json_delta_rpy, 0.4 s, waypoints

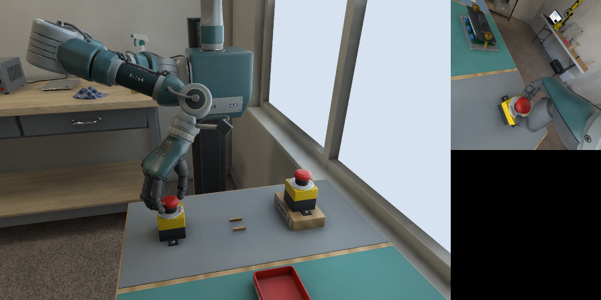R 475 -181 87, -2 0 -100, 59 -81 -1, 43, tips 17 17 124, 25 76 126, 6 76 126, -10 41 57, -22 41 52. Base. Camera 1019 -175 465, -88 19 -44, 22 98 0

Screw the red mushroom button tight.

{"arm": {"position": {"x": -0.6, "y": 1.1, "z": 0.4}, "rotation": {"roll": 0.7, "pitch": -0.6, "yaw": 49.6}, "grip": 0.50, "thumb": {"thumb_x": -0.6, "thumb_y": -2.2, "thumb_z": 0.0}, "index": {"index_x": -0.5, "index_y": 3.6, "index_z": -0.5}, "middle": {"middle_x": 0.0, "middle_y": 2.7, "middle_z": -0.3}, "ring": {"ring_x": 0.0, "ring_y": -0.4, "ring_z": 5.9}, "little": {"little_x": 1.3, "little_y": -2.9, "little_z": 5.5}}}
